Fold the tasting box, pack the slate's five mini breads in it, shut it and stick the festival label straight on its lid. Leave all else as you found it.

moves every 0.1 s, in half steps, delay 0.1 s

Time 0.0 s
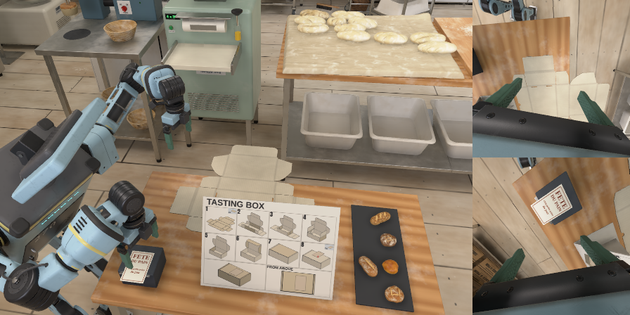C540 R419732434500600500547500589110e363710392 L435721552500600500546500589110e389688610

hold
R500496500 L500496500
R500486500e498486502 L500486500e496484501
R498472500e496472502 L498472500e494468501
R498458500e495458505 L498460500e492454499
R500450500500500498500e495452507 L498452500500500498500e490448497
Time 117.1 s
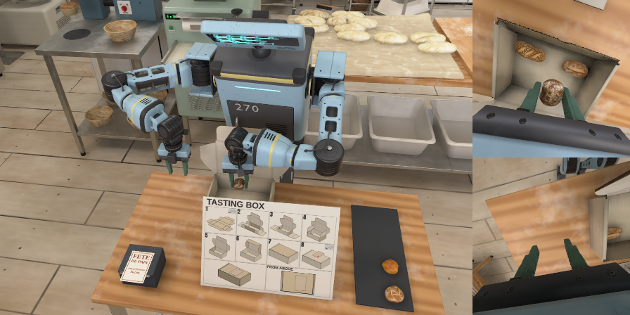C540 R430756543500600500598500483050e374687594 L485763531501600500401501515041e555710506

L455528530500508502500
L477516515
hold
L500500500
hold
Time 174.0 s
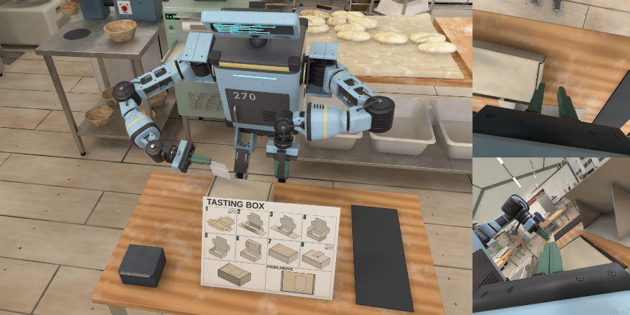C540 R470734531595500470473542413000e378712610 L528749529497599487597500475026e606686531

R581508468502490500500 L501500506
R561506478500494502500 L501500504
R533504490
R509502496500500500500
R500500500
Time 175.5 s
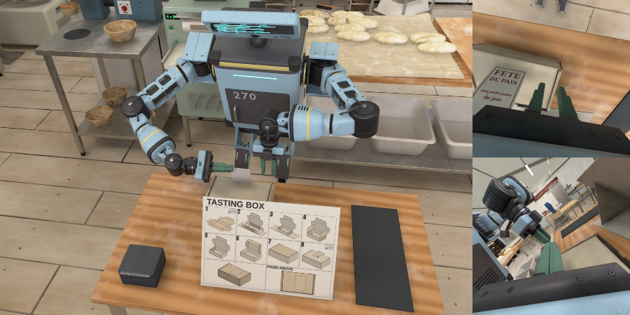C540 R484741529599498485487542410000e386718598 L510753534497599487597500476026e586689525

R496526480e513508483 L400534520e395524494
R494534469 L429538510
R491538463 L455538501
R493542465 L477540496
R495538473 L488538492
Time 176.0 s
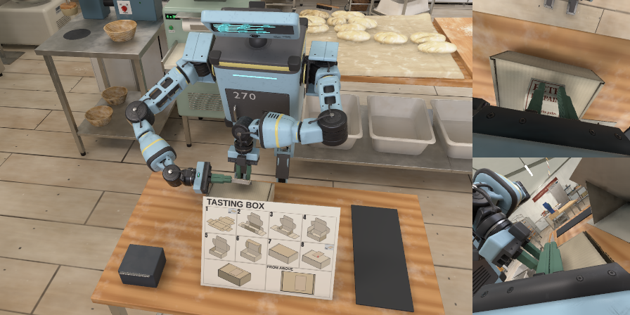C540 R482750521599498484487542410000e392722592 L492762537497599487597499476026e568695525

R497526482 L496534491
R500518492 L498530492
R502508498 L499518496
R499500494500500500514
R497502493
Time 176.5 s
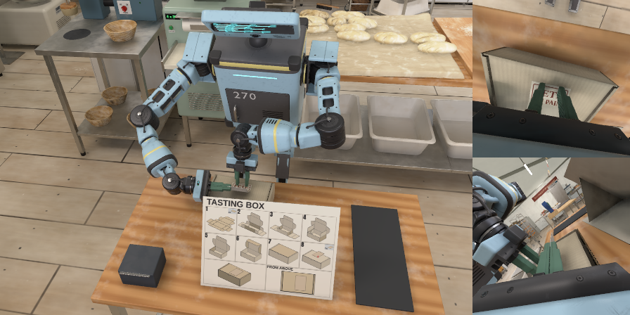C540 R481754519599498485487542410008e395724590 L491767535497599486597500476025e567698525

R496502489
R490502482
R482500471
R466498462
R450492461 L500510498
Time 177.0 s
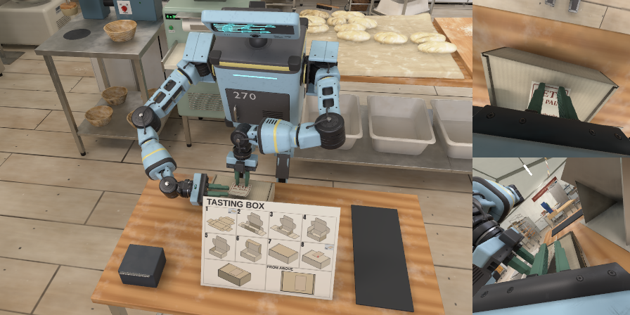C540 R477754513599498485487542410014e398724587 L491767535497599486597500476025e567698525

R430480473e490476492 L498496490
R413470491e473468507 L495480476
R407456512 L488474451
R420454528 L482480430e494480499
R454472523 L481498422
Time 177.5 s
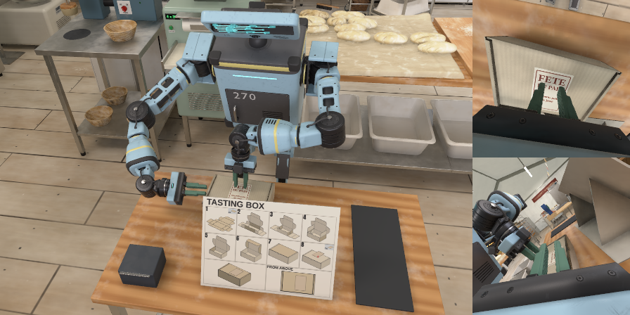C540 R455745512599498484487542410014e390717591 L489763526497599487597500476026e566695525

R485490509 L481510424
R500500500 L488526447
L493536473
L497526493
L500508500
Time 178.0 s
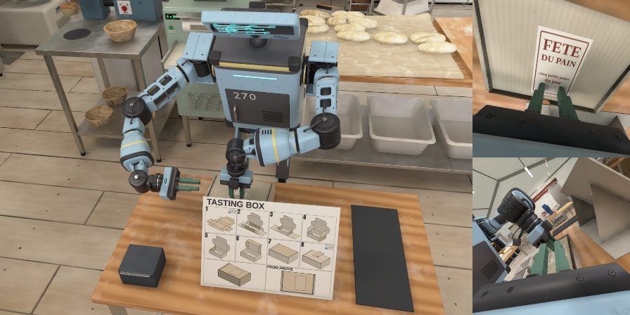C540 R454744513599498485487542410014e389716592 L486767514497599487597500476026e563698526

L502488502
L505462507500500500506
L520434517e527458493
L540420529500500500510e546448493
L565418538e566450495
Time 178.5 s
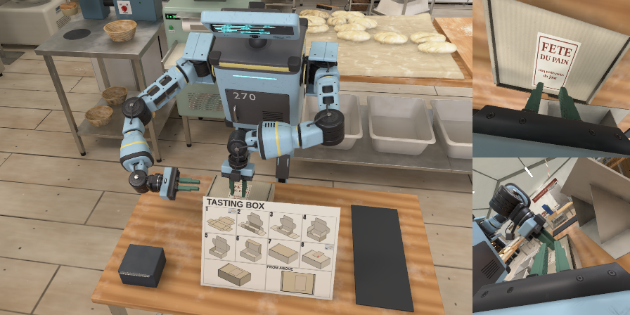C540 R453744513599498485487542410014e389716592 L490755517497599486597500476041e569691525

L585424540502500500509e586456500
L607440536e603466506
L620456530500500500510e620474517
L623470523
L618480518
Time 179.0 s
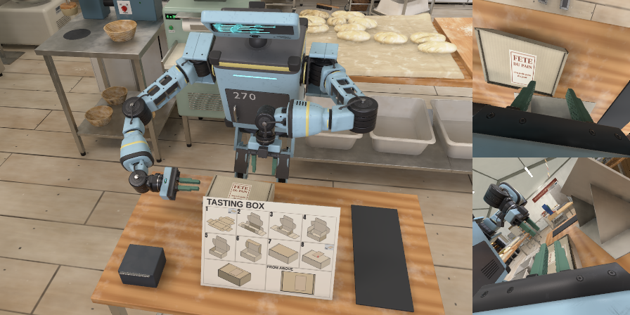C540 R454744513599498485487542410014e389715592 L518740526496599486597501475060e597682528

L596490514
L569494509
L538498505
hold
hold
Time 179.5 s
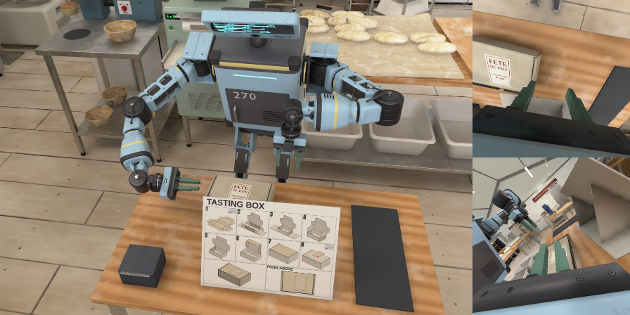C540 R454744513599498485487542410014e389716592 L534738528496599486597501475060e613682534

hold
R484492511500500500511
R468482523500500500530
R451476530
R444472535500500500531
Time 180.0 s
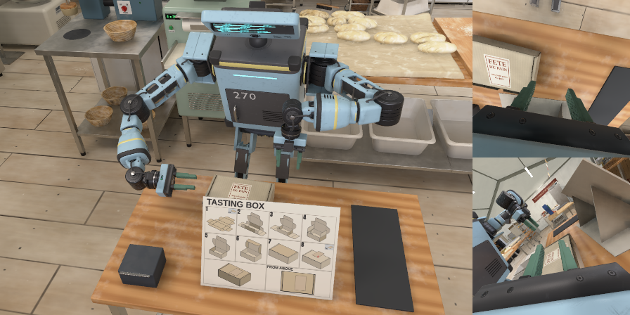C540 R447741517599498485487542410044e385713597 L534739528496599486597500476060e613682534

R444472537
R448472537500500500512
R457478531
R466482523
R482490514
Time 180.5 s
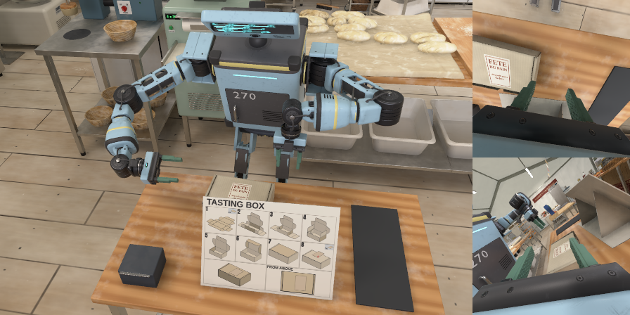C540 R435734526599498484486542410070e378709607 L534739528496599486597500476060e613682534

hold
hold
hold
hold
hold
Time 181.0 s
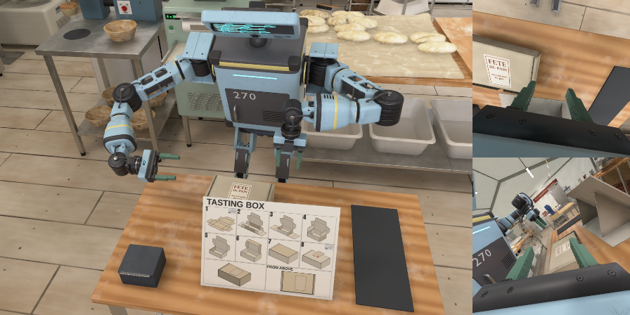C540 R434734526599498484487542410070e378709607 L534739528496599486597500476060e613682534

hold
hold
hold
hold
hold
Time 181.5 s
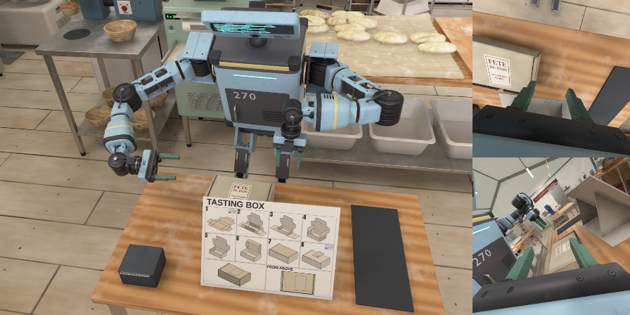C540 R434734526599498484487542410070e378709607 L534739528496599486597500476060e613682534

done
